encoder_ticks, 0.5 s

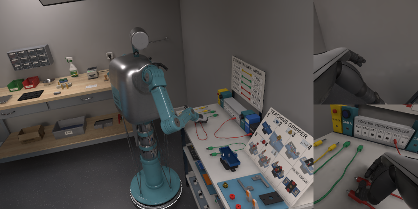R joints -10 43 -30 114 -2 -41 89, 367 -217 3, 19 47 -86, 92 -39 -1, 5, tips 20 32 106, 18 61 108, 7 44 75. L joints -28 51 35 134 57 -54 67, 398 361 263, 39 -60 -70, -84 -54 0, 96, tips 15 12 123, 21 -106 124, 4 -106 125. Torso joints 420. Base. Camera -475 -1414 933, 35 82 -45, 88 -45 -13
1932,2540,1711,3350,2025,1587,3056,5,20,32,106,18,61,108,7,44,75,1725,2628,2444,3569,2696,1438,2810,96,15,12,123,21,-106,124,4,-106,125,420,0,0,2048

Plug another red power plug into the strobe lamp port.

1924,2525,1713,3337,2000,1597,3058,0,18,37,104,19,53,105,7,44,73,1726,2630,2444,3570,2696,1436,2812,96,15,12,123,21,-106,124,4,-106,125,420,0,0,2048
